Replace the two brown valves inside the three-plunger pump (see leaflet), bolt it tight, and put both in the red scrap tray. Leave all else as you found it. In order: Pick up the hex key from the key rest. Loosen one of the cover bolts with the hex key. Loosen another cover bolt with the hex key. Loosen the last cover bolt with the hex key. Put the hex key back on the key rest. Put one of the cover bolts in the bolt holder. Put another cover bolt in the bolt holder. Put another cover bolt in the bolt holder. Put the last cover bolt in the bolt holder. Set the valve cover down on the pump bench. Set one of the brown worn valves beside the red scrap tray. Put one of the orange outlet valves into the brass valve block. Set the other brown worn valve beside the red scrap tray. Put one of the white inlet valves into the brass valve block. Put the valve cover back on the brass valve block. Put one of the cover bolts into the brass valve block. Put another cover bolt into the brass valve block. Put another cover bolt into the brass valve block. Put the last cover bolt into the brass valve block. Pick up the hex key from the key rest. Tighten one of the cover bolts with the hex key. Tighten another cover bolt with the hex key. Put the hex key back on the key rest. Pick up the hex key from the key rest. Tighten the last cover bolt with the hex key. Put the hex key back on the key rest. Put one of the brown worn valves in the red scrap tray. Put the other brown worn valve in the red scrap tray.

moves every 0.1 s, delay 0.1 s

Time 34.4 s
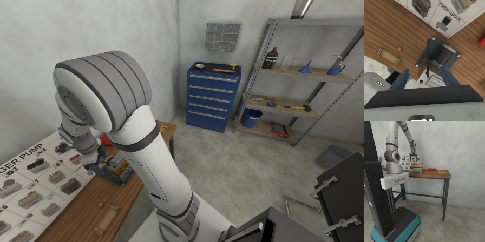C541 R402634319502600500470501595080e471523289 E449540

R481500475
R487500482
R495500484
R502500481
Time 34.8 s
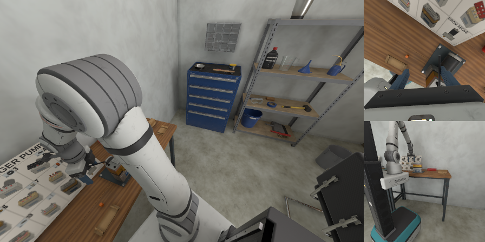C541 R397634312502600500470501595080e468524287 E449540

R510500476
R517499475
R528500476
R540500481499501500500
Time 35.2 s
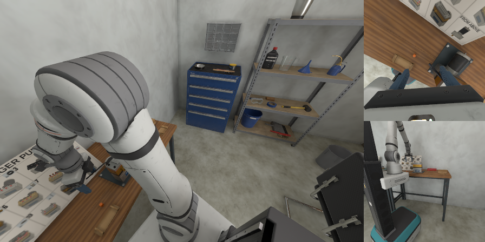C541 R404634302502600500470501595080e475522283 E449540

R549500494
R550499510500502500500
R542499528
R529499541
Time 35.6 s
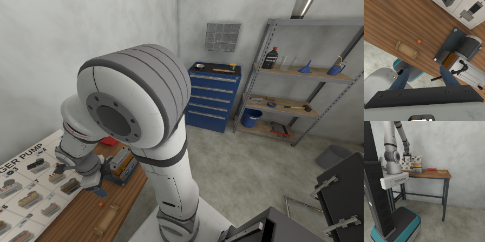C541 R422634305501600500472501596080e490519279 E449540

R510500550500502499500
R493501552500502499500
R475500546500502499500
R463499535500502500500
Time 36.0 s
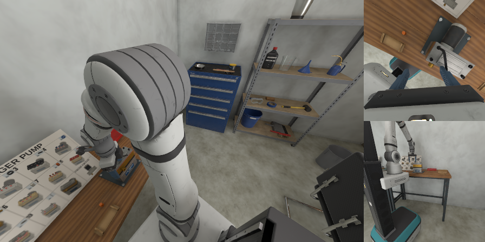C541 R422634324502600499474502597080e483520285 E449540

R452500518501502500500
R448500502501502500500
R451500483501503500500
R460500468
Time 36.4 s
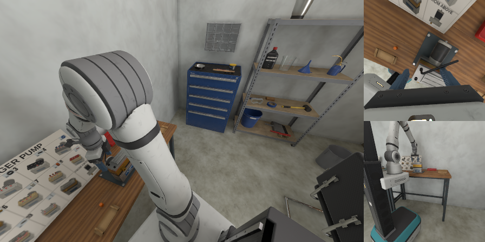C541 R401634324503600499478501598080e469524291 E449540

R477499455500503501500
R494497449500503501500
R513497450500503501500
R527498457500503500500
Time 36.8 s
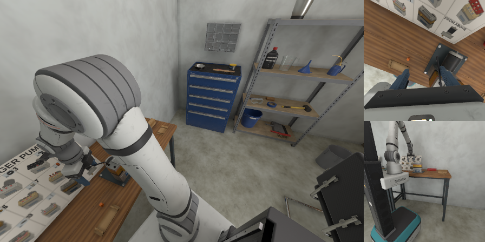C541 R398634307502600500481500598080e470523285 E449540

R541500472499503500500
R550501488499503500500
R552500508499503500500
R545500524499504500500
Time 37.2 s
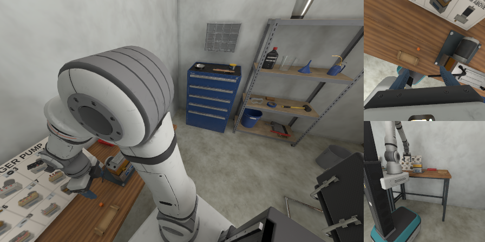C541 R416634301502600499485501599080e486520280 E449540

R531500539500504500500
R517500549500504499500
R497499553500503499500
R479500550500504499500
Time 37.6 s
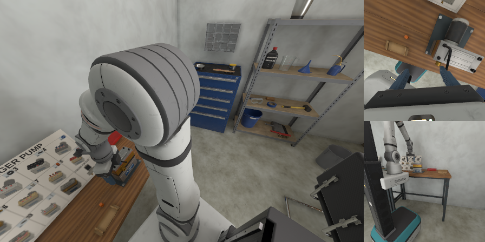C541 R424634319501600498491502600080e487520282 E449540

R461500539501504500500
R449500525501504500500
R443501504501504500500
R443503486501504500500
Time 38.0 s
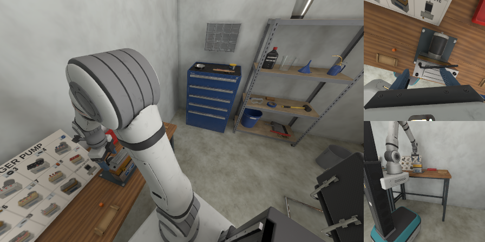C541 R406634329502600499496502600080e471523291 E449540

R454501468500504500500
R470498458500504501500
R492497452500504501500
R510498450500504501500
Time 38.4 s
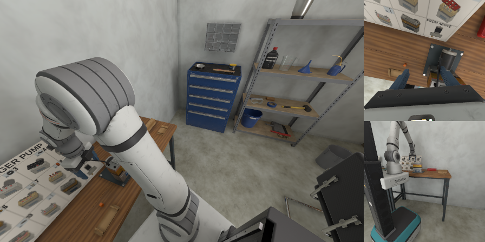C541 R393634314502600499502501600080e465525288 E449540

R529499456499504500500
R541498467499504500500
R551498485499504500500
R553499503500504500500
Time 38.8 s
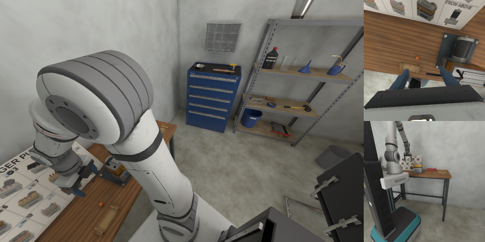C541 R407633301502600499508501600080e479521282 E449540

R548500524500505500500
R537500538500505500500
R519501549500505499500
R501501554500504499500
